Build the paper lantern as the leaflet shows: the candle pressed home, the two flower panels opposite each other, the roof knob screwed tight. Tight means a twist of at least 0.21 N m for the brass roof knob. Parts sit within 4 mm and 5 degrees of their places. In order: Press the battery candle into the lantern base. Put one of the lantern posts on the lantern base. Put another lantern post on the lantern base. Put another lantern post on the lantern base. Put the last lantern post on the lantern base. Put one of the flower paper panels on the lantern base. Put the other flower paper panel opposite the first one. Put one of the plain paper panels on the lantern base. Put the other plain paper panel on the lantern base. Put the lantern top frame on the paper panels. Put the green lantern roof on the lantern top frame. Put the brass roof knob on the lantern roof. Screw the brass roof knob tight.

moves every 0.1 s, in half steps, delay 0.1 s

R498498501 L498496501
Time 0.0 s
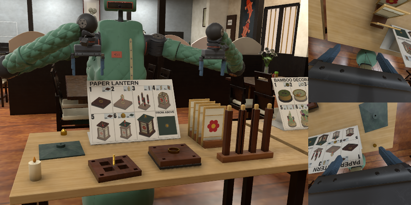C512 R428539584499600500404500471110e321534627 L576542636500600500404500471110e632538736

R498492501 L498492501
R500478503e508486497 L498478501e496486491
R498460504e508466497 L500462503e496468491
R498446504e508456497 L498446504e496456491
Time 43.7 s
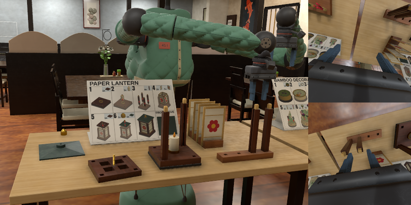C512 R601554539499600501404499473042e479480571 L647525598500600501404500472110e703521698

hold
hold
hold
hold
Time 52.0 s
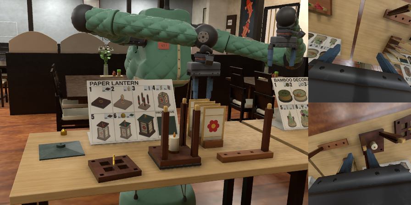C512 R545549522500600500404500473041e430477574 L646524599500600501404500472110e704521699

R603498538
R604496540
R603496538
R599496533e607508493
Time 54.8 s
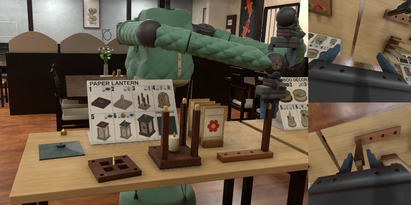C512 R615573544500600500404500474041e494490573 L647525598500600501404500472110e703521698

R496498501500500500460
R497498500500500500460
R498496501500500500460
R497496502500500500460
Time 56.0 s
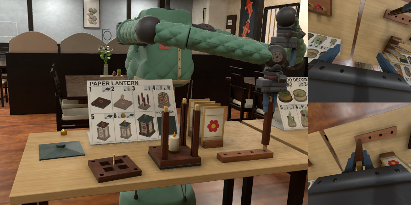C512 R615564544500600500403500474021e493487573 L647525598500600501404500472110e703521698

R442416493500520500500
R413436490500530500500
R394462489500536500500
R390474487501538502500
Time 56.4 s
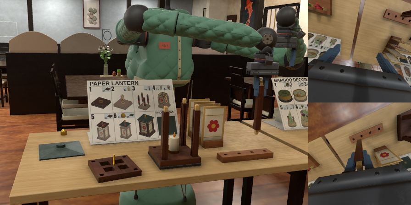C512 R601549542500600500400500491021e480476572 L646525599500600500404500472110e703521698

R393478487501540502500
R393478487500540500500e417490499
R389476488500540500500e412488503
R390476492503538500500e413490507
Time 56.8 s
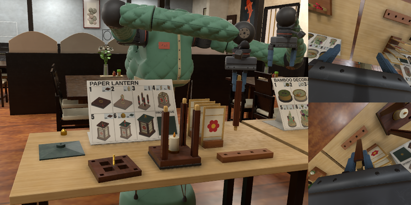C512 R579544539500600500402500520021e459472571 L647525598500600501404500472110e703521698

R390474492503540500500
R388470493500540500500
R390472492500540500500
R384474489501540502500
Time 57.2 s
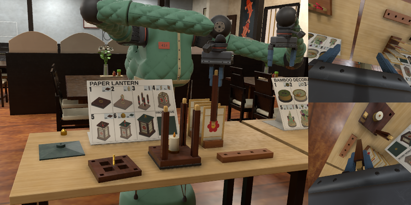C512 R556539537501600500412500547021e437468574 L646525598500600501404500472110e703521698

R385480486501540502500e419496522
R386488487500540500500e417498526
R393500497500538500500e425506526
R401512504501540502500e433512524
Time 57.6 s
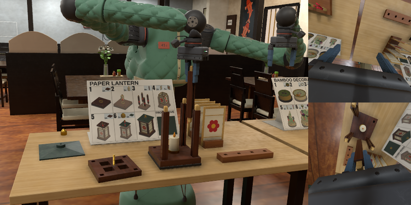C512 R532537534501600500429500570021e416466580 L646525598500600501404500472110e704520698

R409530508501540502500
R417552512500540500500
R422566516500538500500
R431570521500536500500
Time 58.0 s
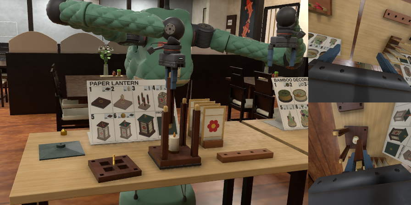C512 R514545536500600500453500588021e400469586 L646525599500600501404500472110e704521699

R442566523500530500500
R457558519500524500500e477528509
R475540513500514500500e496516501
R489526508500506500500
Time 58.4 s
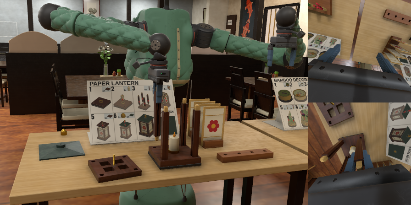C512 R503559540500600500471500596021e390476591 L646524598500600501404500472110e704521699

R496514505500502500500
R500506503
R500502503
hold
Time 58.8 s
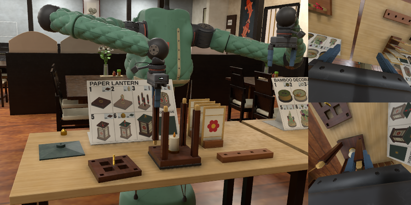C512 R503562540501600501473500596021e389477591 L646525598500600501404500472110e704521698

hold
hold
R500506503
R500516503
R500526503
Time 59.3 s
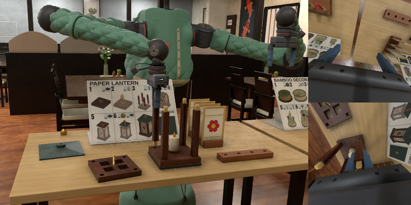C512 R503564541500600501473500596021e389478591 L646524598500600501404500472110e704521698

R500530503
R498530504
R498526504
R498514504
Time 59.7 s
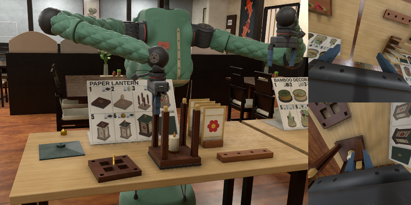C512 R503570541500600500473500596021e390481590 L646525598500600501404500472110e704521698

hold
hold
hold
R500504503502500499521
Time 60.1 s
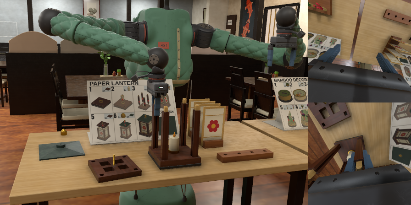C512 R502571541500600500473500596021e390481590 L646524599500600501404500472110e703521698

hold
R500504503
R498498501500500500500
R500492503
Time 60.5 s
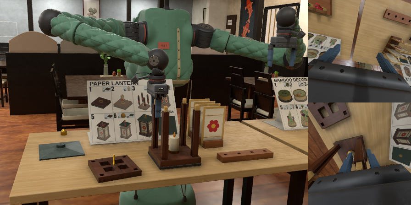C512 R503572541500600501473499596042e390482590 L646525598500600501404500472110e703521698

R500484503
R498472501e511488494
R497450502
R497428502
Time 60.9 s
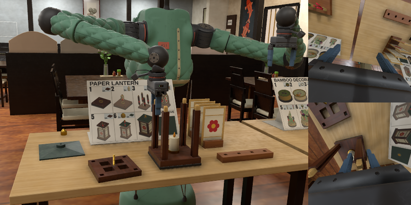C512 R503568541500600501473499596042e390480591 L646524598500600501404500472110e704521698

R501414504
R506416508
R522434516e518474491
R539458529500500500496e534478482
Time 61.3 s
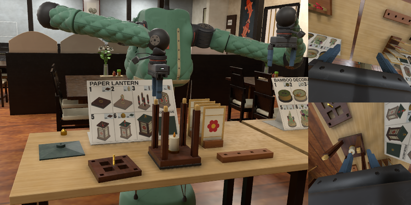C512 R504551542500600501473500596042e388474592 L646524598500600501404500472110e704521698

R562484546e547490473
R578498562500500500497e559496466
R582504566e565498464
R582504566500500500496e573496464
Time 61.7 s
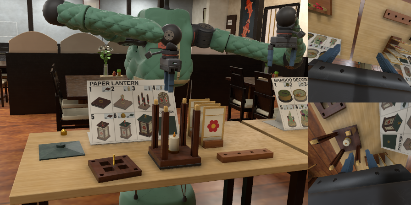C512 R517549552500600500473500596035e396470588 L646525598500600501404500472110e703521698

R582502561
R585500554
R587506553
R589516556e594504465
